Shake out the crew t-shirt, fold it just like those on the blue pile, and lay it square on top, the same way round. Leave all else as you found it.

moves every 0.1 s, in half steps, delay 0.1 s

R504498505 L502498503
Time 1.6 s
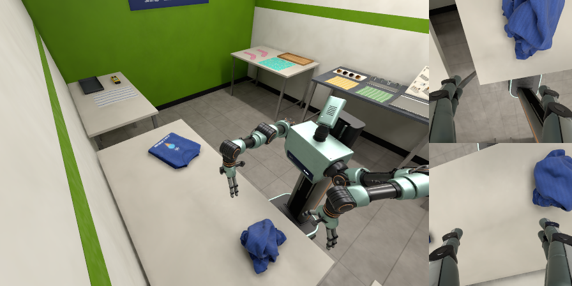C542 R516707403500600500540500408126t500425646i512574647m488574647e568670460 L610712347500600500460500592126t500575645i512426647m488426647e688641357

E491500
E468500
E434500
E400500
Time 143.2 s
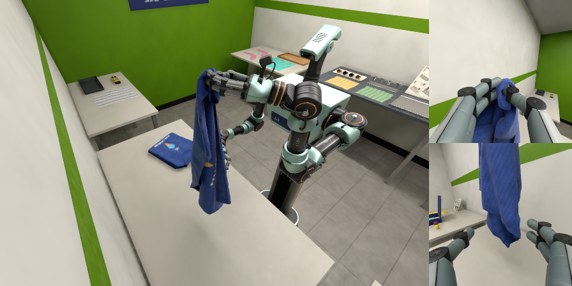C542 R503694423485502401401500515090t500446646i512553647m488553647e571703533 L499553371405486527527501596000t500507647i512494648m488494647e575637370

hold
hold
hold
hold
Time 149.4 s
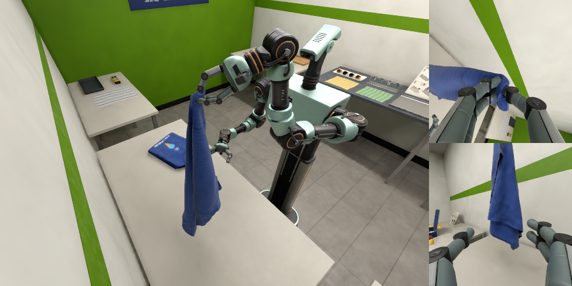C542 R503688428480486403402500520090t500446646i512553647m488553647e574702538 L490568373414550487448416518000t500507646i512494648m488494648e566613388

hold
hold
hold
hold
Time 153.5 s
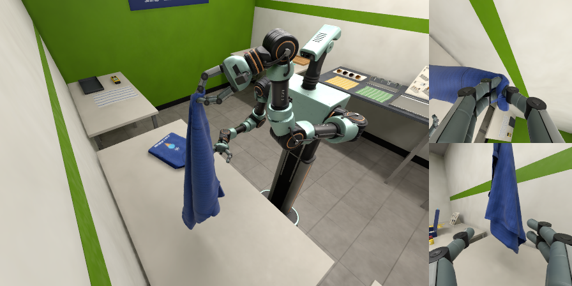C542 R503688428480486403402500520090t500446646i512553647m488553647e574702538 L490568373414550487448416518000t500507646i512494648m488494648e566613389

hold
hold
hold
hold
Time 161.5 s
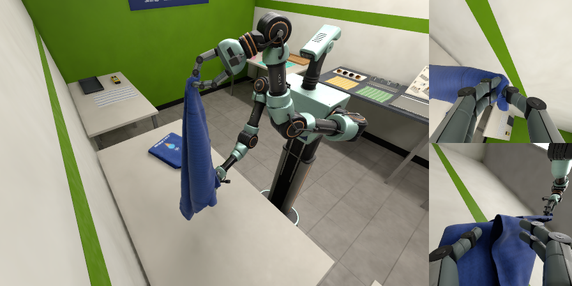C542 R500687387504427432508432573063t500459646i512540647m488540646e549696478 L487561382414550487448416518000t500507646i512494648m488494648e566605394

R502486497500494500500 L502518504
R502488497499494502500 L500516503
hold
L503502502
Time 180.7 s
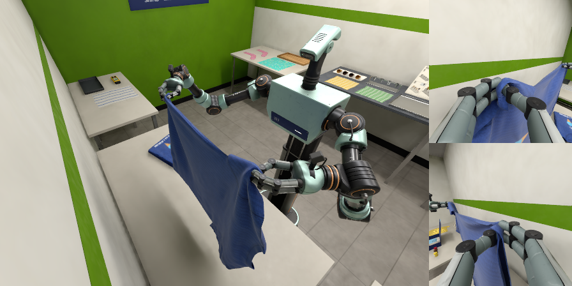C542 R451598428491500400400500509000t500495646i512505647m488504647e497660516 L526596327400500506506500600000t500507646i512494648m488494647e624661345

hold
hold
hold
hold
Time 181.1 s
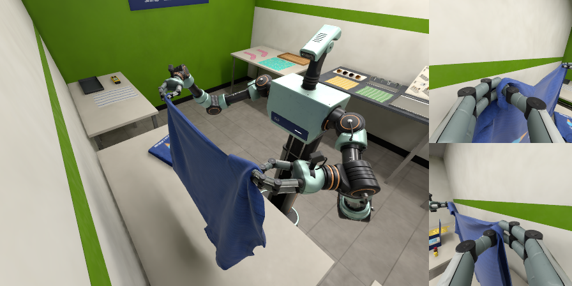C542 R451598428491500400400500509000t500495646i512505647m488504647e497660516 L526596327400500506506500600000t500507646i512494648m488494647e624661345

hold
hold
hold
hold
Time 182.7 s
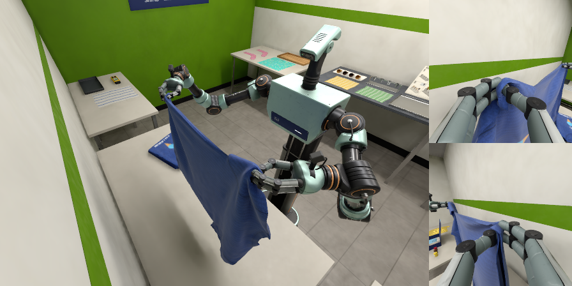C542 R451598428491500400400500509000t500495646i512505647m488504647e497660516 L526596327400500506506500600000t500507646i512494648m488494647e624661345

hold
hold
hold
hold
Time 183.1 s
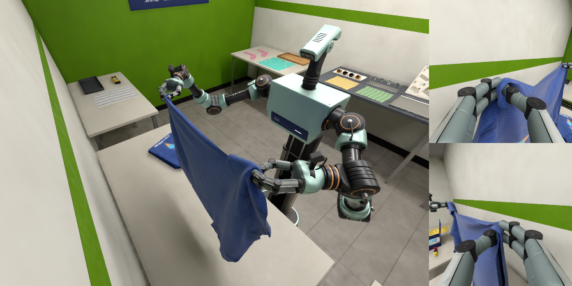C542 R451598428491500400400500509000t500495646i512505647m488504647e497660516 L526596327400500506506500600000t500507646i512494648m488494647e624661345

hold
hold
hold
hold
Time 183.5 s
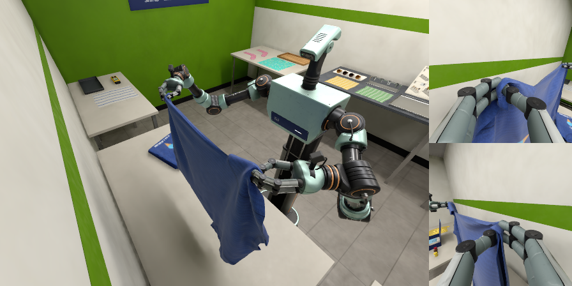C542 R451598428491500400400500509000t500495646i512505647m488504647e497660516 L526596327400500506506500600000t500507646i512494648m488494647e624661345

hold
hold
hold
hold
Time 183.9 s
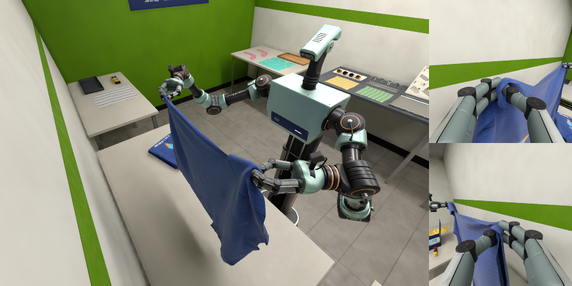C542 R451598428491500400400500509000t500495646i512505647m488504647e497660516 L526596327400500506506500600000t500507646i512494648m488494647e624661345

hold
hold
hold
hold
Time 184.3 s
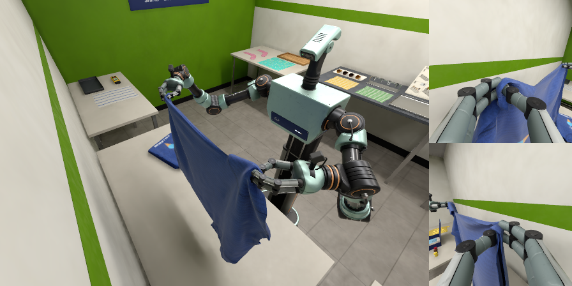C542 R451598428491500400400500509000t500495646i512505647m488504647e497660516 L526596327400500506506500600000t500507646i512494648m488494647e624661345

hold
hold
hold
hold
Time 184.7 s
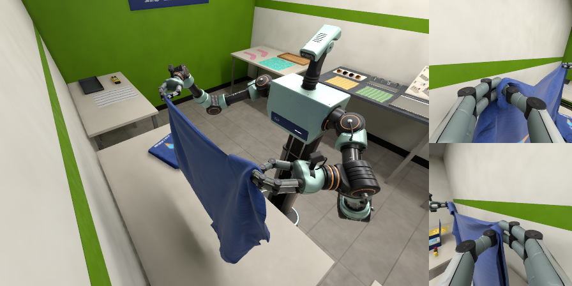C542 R451598428491500400400500509000t500495646i512505647m488504647e497660516 L526596327400500506506500600000t500507646i512494648m488494647e624661345

hold
hold
hold
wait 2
B505500500
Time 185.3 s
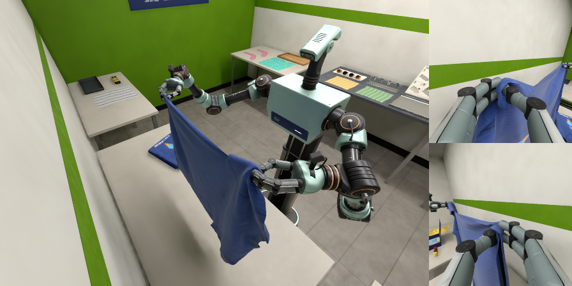C542 R451598428491500400400500509000t500495646i512505647m488504647e497660516 L526596327400500506506500600000t500507646i512494648m488494647e624661345

B516500500
B528500500
B535499501
B533499501
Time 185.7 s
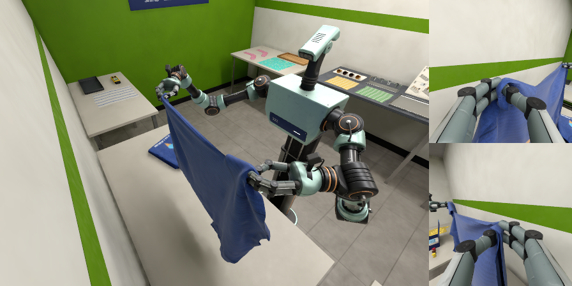C542 R446597425490500400400500510000t500495646i512505647m488504647e493660512 L522595323400500506506501600000t500507646i512494648m488494647e620661342

B520500500
R512492511
hold
hold
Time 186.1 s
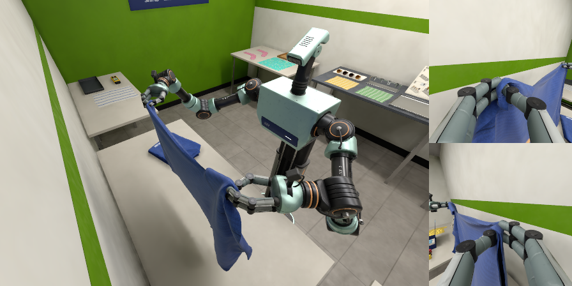C542 R438599419491500400400501509000t500495646i512505647m488504647e485660509 L514596317400500506506500600000t500507646i512494648m488494647e614661336

hold
hold
hold
hold
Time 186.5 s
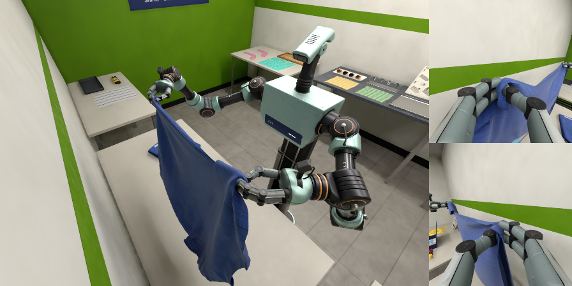C542 R440598420491500400400500509000t500495646i512505647m488504647e486660508 L516595319400500505505500600000t500507646i512494648m488494647e613661336

hold
hold
hold
hold
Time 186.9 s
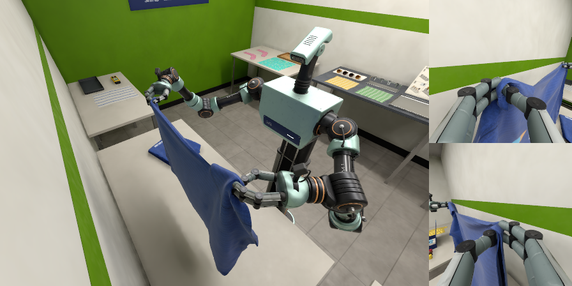C542 R440598420491500400400500509000t500495646i512505647m488504647e486660508 L516595319400500505505500600000t500507646i512494648m488494647e613661336

R497500498 L497500498
R495490496e499488492 L495488496e492488501
R500470500e499472494 L500470500e494472501
R505454504e499458494 L505454504e494458501
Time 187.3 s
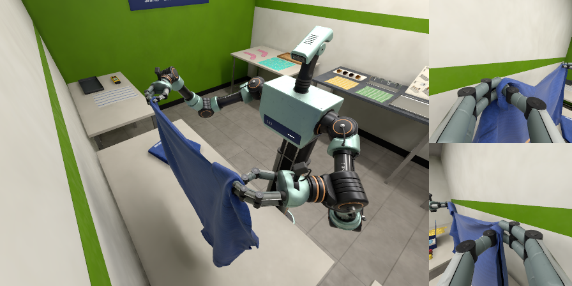C542 R439596419491500400400501509000t500495646i512505647m488504647e485657507 L514593318400500506506500600000t500507646i512494648m488494647e612659336

R508452506e501456496 L508452506e496456502
R506460505e502462497 L506460505e498462503
R503478502 L503478502
hold
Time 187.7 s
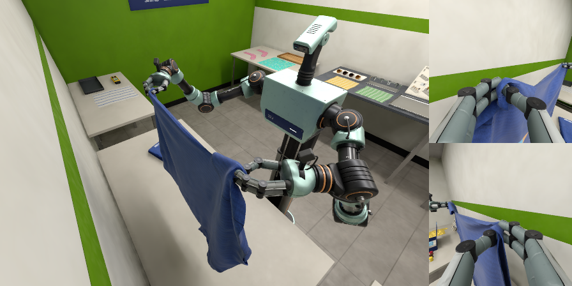C542 R440588420491500400400500509000t500495646i512505647m488504647e485650508 L515586318400500505505500600000t500507646i512494648m488494647e613652336

R500500500
hold
hold
hold
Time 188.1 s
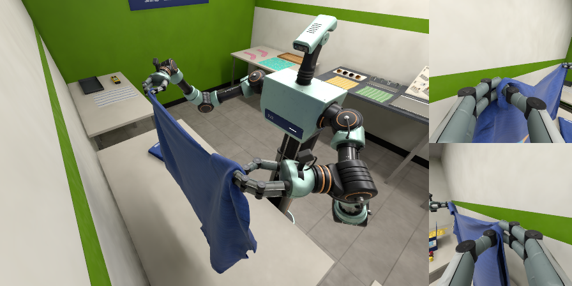C542 R439588419491500400400501509000t500495646i512505647m488504647e486650508 L514586318400500506506500600000t500507646i512494648m488494647e612651336

hold
R486504489500504500500 L488502489500498500500
R466510475500506500500 L468510473500496500500
R456516465500508500500 L454516465500496500500
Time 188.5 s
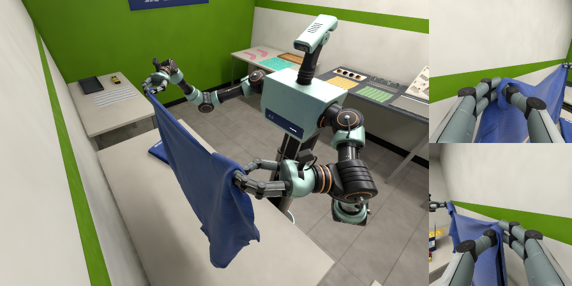C542 R438589418489500401401500511000t500495646i512505647m488504647e486650507 L513586317400500505505500600000t500507646i512494648m488494647e612651337

R456516465500508500500 L454516465500496500500
R457514468500510500500 L457514468500496500500
R462510471500510500500 L462510471499496502500
R463510472500510500500 L463510472499494502500
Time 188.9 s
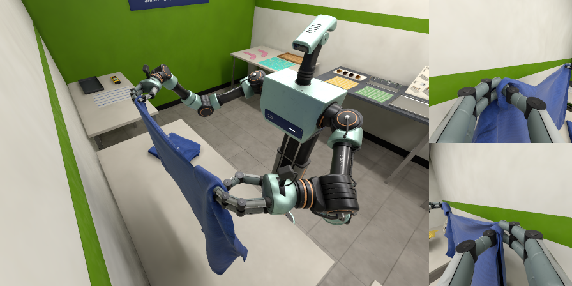C542 R427593411484500401401500516000t500495646i512505647m488504647e485650497 L503590309400500502502500600000t500507646i512494648m488494647e602651339

R462512471500510500500 L462512471500494500500
R458514469500510500500 L458514469500494500500
R457514468499510502500 L457514468
R457514468499510502500 L457514468500496500500
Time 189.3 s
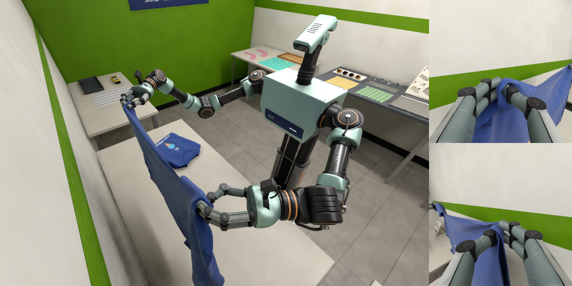C542 R417596404477500403403500523000t500495646i512505647m488504647e486647488 L493593302400500499499500600000t500507646i512494648m488494647e593648342

R460512470500510500500 L460512470500494500500
R462512471500510500500 L462512471502494501500
R463510470500510500500 L462512471502494501500
R460512470500510500500 L460512470500496500500
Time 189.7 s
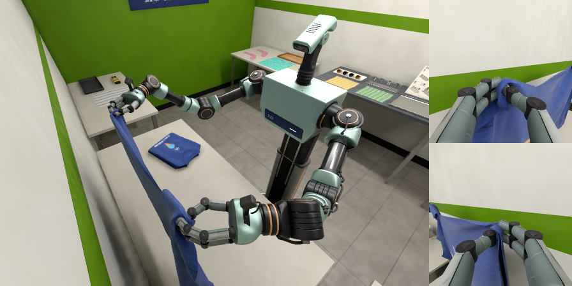C542 R409599398471500404404500529000t500495646i512505647m488504647e486645483 L485596296400500496496500600000t500507646i512494648m488494647e588645344

R460512470500510500500 L458512469500496500500
R458514469500510500500 L458514469500494500500
R464512471500508500500 L463512472
R479506484500506500500 L478506483
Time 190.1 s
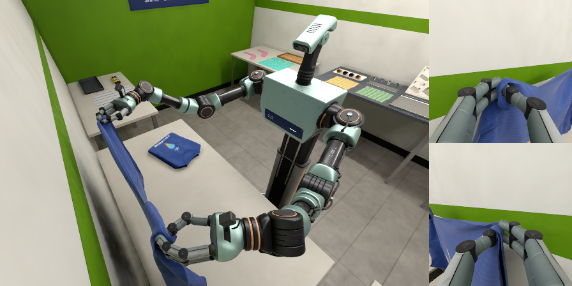C542 R399602390465500406406500535000t500495646i512505647m488504647e486637475 L475600288400500493493500600000t500507646i512494648m488494647e581636345

R495500496
hold
hold
L505496504500498500500
